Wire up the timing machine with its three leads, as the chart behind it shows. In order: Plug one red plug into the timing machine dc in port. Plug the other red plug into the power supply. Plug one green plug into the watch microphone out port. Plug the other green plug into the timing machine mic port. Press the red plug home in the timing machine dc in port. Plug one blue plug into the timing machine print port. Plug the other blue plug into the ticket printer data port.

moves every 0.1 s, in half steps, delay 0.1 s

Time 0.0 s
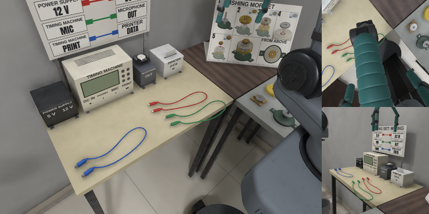C548 R560569413500600500580500560128e577493357

hold
R501502502
R504506505502502499500
R510514513503504495500
R516522520505508491500
R522530528508510488500
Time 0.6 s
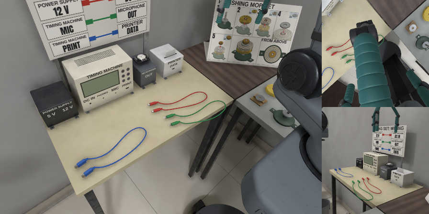C548 R562571415503600502582497558128e576494358

R527538537513512487500e498504514
R531546542514514486500
R530550548517514486500
R524554553521514488500e495508519
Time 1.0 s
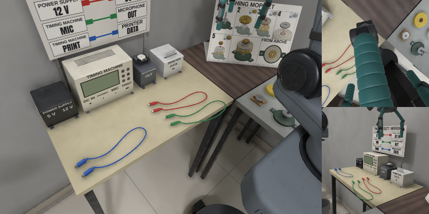C548 R568580423513599509586484549128e575495362

R515558554525512490500
R508562555526510494500
R494566551527508502500e493510523
R478568543526506507500
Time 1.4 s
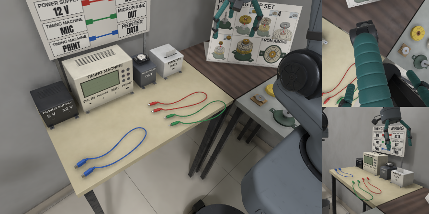C548 R570593435520595524589472537128e573498367

R464570532522504515500
R446572515519502523500e490514523
R432572501515502529500
R423566490509498534500e494516525
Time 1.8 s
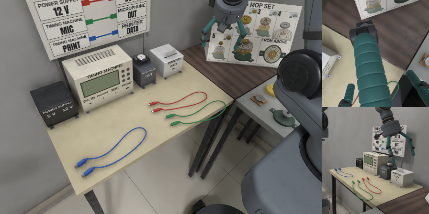C548 R561609440510592538593478530128e569501373

R414558482503494539500
R412550473500492541500
R411544459494494543500
R410538441487494541500e500518523
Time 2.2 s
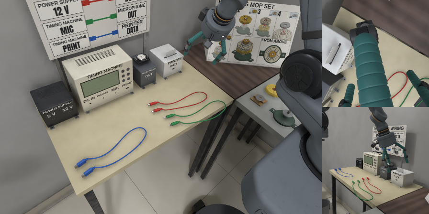C548 R543620436483591539595504532128e568505378

R420530431483492539500
R425526422479492537500
R436516426478494533500
R447508430478496530500
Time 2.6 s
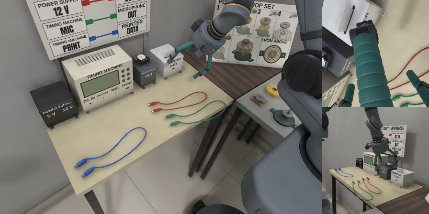C548 R526626421458587526588532533128e567508381

R457504437479496525500
R467500449482496519500
R477500462487496513500
R488498476492498509500
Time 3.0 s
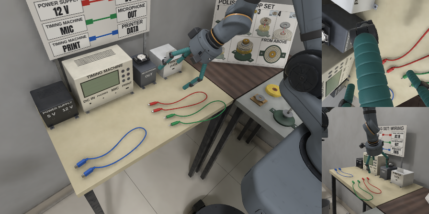C548 R518627409445582513581550529128e566510383

R494498489
hold
hold
hold
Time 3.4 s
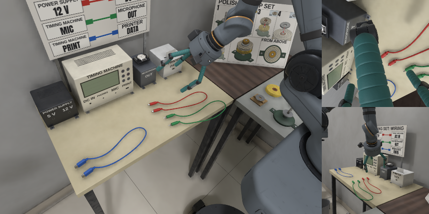C548 R517627407442581511580553528128e567510384

R499504498497498502460
R496508495494494505460
R493512495492492506460
R493514495492492506460
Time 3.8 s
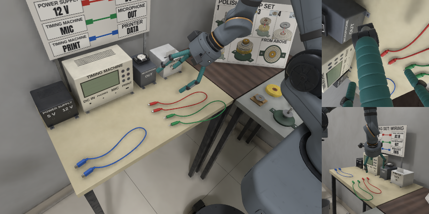C548 R516628406440580506577556529113e567513387

R492516493492492506460
R492518493491492507460
R491520495489492509460
R491522495490492510460
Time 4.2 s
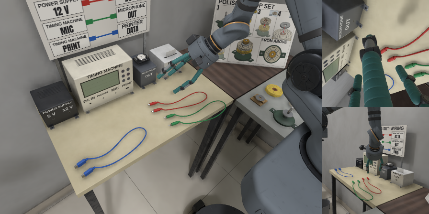C548 R514632404436576496572562529077e568519393

R491522492490490510460
R490522490489490509460
R487522490487490510465
R487522490487490510500
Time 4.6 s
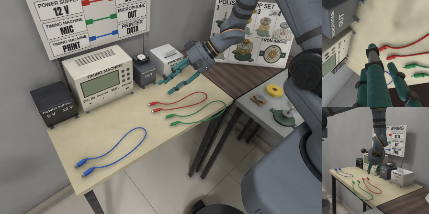C548 R512637402431571485566570529041e568528399

R488522492489490509500
R491522492490490510500
R491520492490492510500
R491518492491492507500
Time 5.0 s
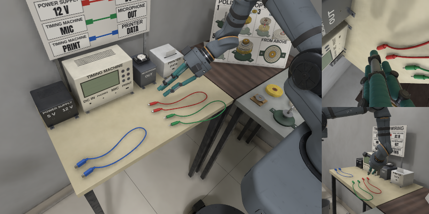C548 R510642400428564474558577527024e568538404

R489516493492492506500
R491514495492492506500
R495512497492494506500
R498508497494496505500
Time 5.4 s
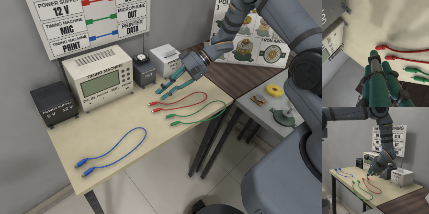C548 R508645399427559466553581526024e568545406

R499504498
hold
hold
R497502500
R494506499
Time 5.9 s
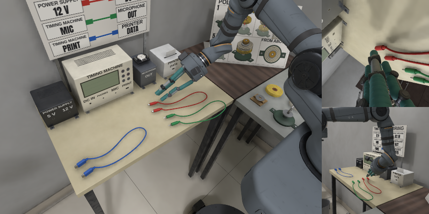C548 R508645399427558464552582525024e568547407

R492508496
R492510496
R489512496500502503500
R489512496
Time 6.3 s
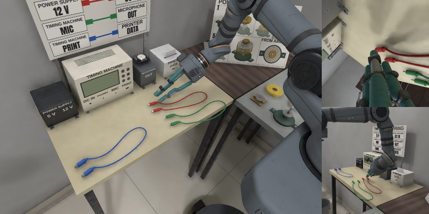C548 R506647398426558465552582525024e566549407

R489514496500502500500
R490516497
R492514496
R493514498500502500500
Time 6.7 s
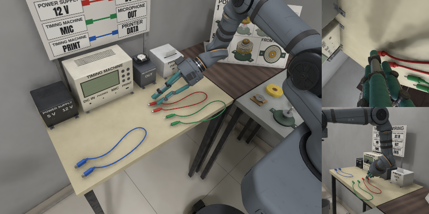C548 R504650397426557465552582524024e564552407

R496512498
R497508500
hold
hold
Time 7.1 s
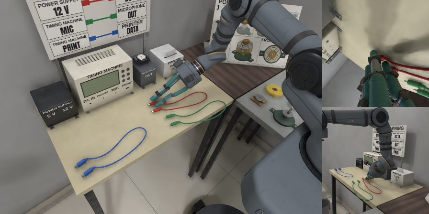C548 R503652397425557466552582524024e564554407

hold
R502502499500502500495
hold
R500504500
hold
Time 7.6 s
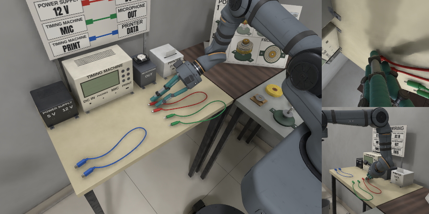C548 R503653397425557466552582523019e564554407

R500502500
R500504500502500499491
hold
R498502501500500500500
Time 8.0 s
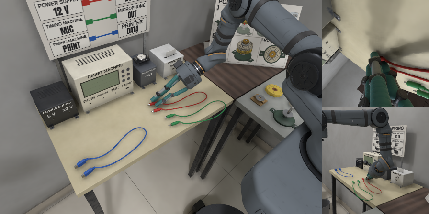C548 R503653397425557466552582524016e564554407

hold
hold
R500502503500500500505
hold
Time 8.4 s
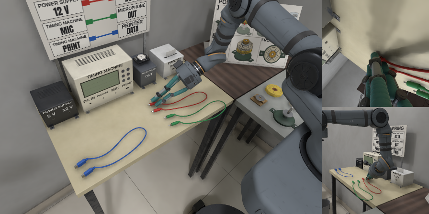C548 R503653397425557466552582524015e564554407

hold
hold
hold
hold
hold
hold
hold
hold
hold
hold
hold
hold
R500502500
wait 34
R500494500
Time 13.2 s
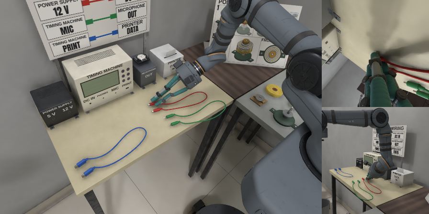C548 R503653397425557466552582524015e564554407

R499486498
R495480497500504500500
R491478495500510500500
R487478493500514500500
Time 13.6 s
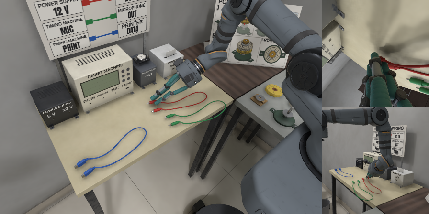C548 R502649396424557469553582522015e563550406

R483478491500516500500
R477478487500518500500
R473480486500522500500
R469482481498524501500
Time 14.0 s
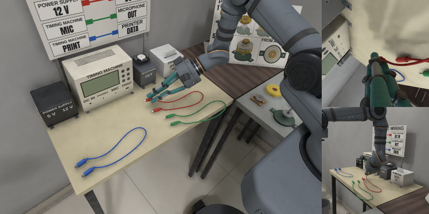C548 R497645394421558480556582514015e559543403

R468484479498524501500
R465488479501524502500
R463490479501526502500
R461492477500528500500
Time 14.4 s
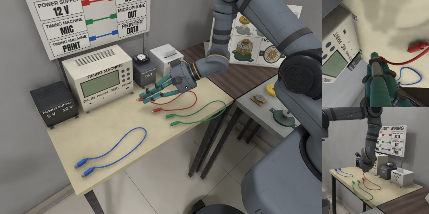C548 R490642389418557496557582503015e548541398

R460494478500530500500
R458496477500530500500
R458496477500532500500
R456498477500532500500
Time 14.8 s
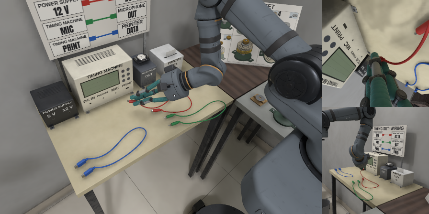C548 R482641384419558513557582490015e530541387

R454500478501532502500
R453502479501532502500
R453502479501532502500
R455502479500532500500
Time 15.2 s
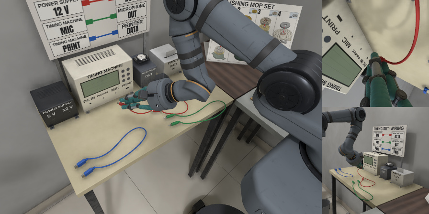C548 R472641379424558531553582478015e511543370

R457504481500532500500
R457504481501530502500
R458506482501530502500
R460506486500528500500
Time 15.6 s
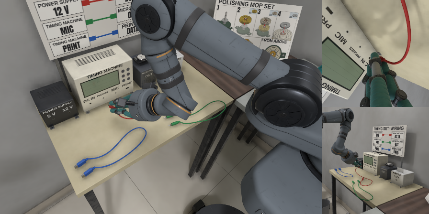C548 R464642375433557547547582468015e497543348

R462506487500526500500
R463504489500526500500
R464506493498524501500
R467508493498522501500
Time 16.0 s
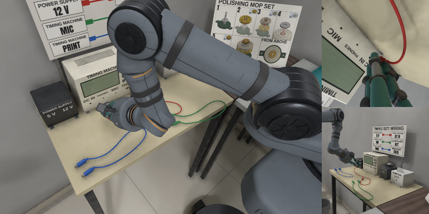C548 R456643373443557558541582459015e491542332

R469510497500520500500
R473508501500516500500
R475506504498512501500
R482504509
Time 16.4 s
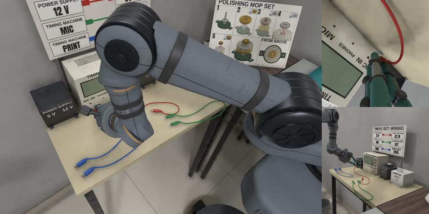C548 R450645373450557565535582455015e489543324

R486504511
R493502508
hold
hold
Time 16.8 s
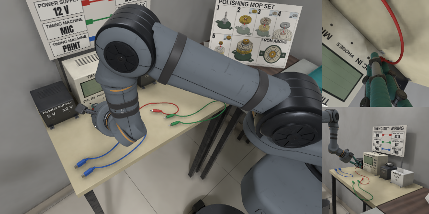C548 R448645374450558565535582454015e489544325

hold
hold
R497502502
R495502507
R495500509499500498500
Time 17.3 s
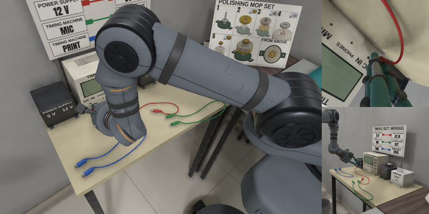C548 R448646375450558565535582454015e489544326

R493500511
R492500512
R493500511499500498500
R493500511
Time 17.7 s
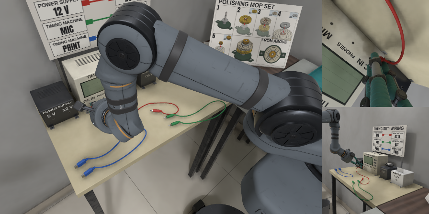C548 R446646377451559565536581454015e489544328

R496500508
R498500504499498498500
hold
R500500500500500500500
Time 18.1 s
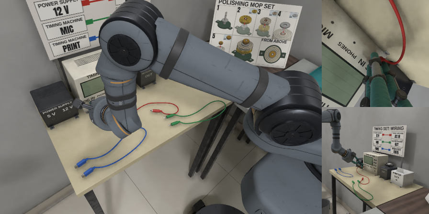C548 R445646378451560564537580453015e490543329

hold
hold
R498500501
R497500502
R497500505
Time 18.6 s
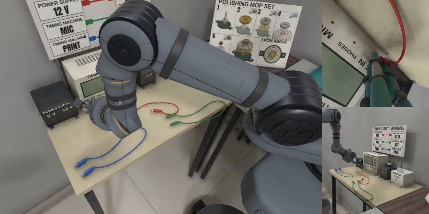C548 R445646378451559564536581453015e490543329

R497500505
R495500507
R496500508
R495500509
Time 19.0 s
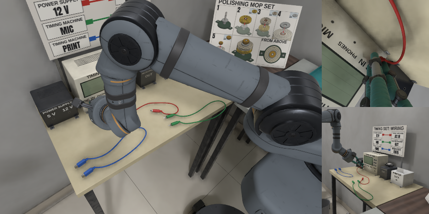C548 R445646379451560564537580453015e490543329

R495500509
R495500509
hold
R493500511
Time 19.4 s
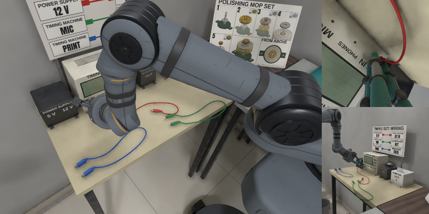C548 R445646379451560564537580453015e490543330

R493502511
hold
hold
hold
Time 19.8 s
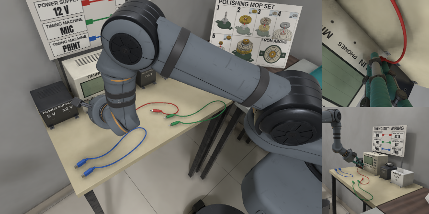C548 R445646379451560564537580453015e490544330

hold
hold
R495498509
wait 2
R495496507
R497496505
R497498502
R498498501
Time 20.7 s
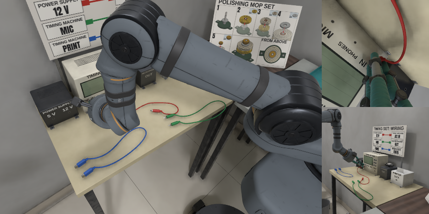C548 R445646380451560564537580453015e490543330

hold
hold
hold
R498496504
hold
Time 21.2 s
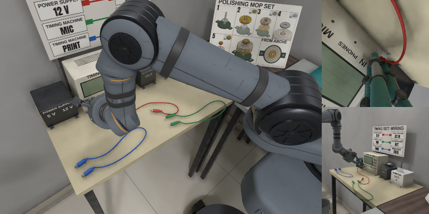C548 R445645380451560564537580453015e490543330

R498496504
hold
R498498504
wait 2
R497498505501500502490
R497500505
hold
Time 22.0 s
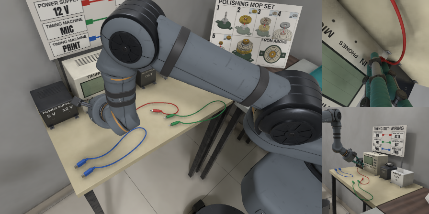C548 R445645380451560564537580453015e490543330

hold
hold
hold
hold
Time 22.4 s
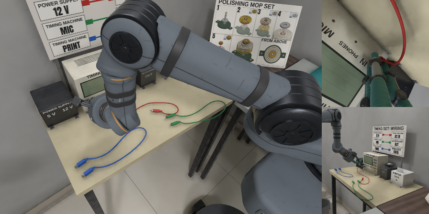C548 R445645380451560564537580453015e490543330

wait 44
R495500507
R493500508
R493500511
hold
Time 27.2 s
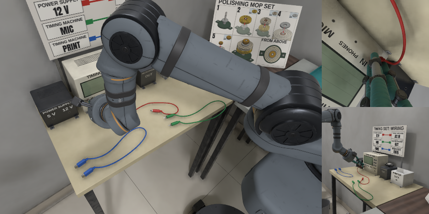C548 R445645380451560564537580453014e490543330

R493500513
hold
hold
R493500511
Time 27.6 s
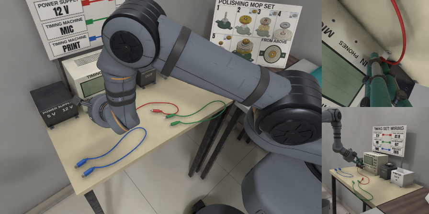C548 R444645380451560563537580453014e490543331

hold
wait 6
R497500505
R498500504
R501500502
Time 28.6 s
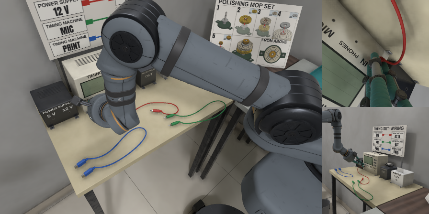C548 R444645380451560564537580453014e490543330

R502500499
hold
R503500498
hold
hold
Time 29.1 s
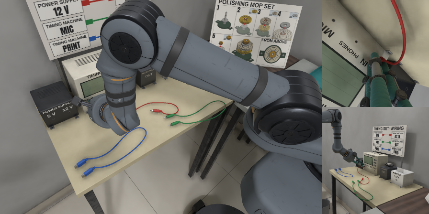C548 R444645380451559564536581454014e490543330

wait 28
R502500499499500498514
R502500499499500498510
hold
hold
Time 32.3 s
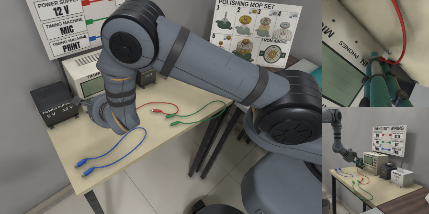C548 R444645380451559564537580453024e490543330

hold
hold
R498500501
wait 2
R503494495
R510486490
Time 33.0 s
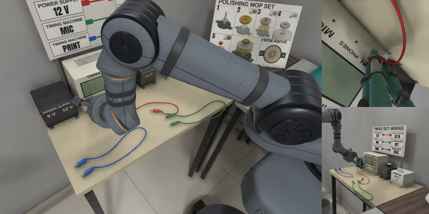C548 R444645380451559564537580453024e490543330

R517482486
R520482487
R527482489500496500500
R532480492500492500500
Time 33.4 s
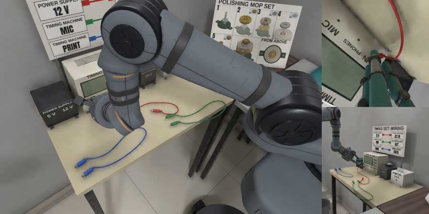C548 R448641377451560563537580453024e491538329

R540480496501488502500
R543482499501486502500
R548484500500482500500
R551488500500480500500
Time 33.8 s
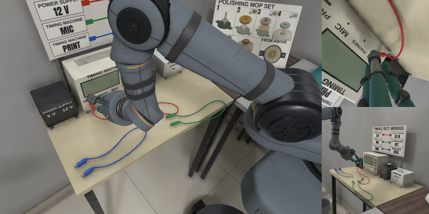C548 R457637376444559559540581457024e495534335

R555490502500480500500
R553492506500480500500
R536496507500484500500e531506565
R522498505500490500500e536504551
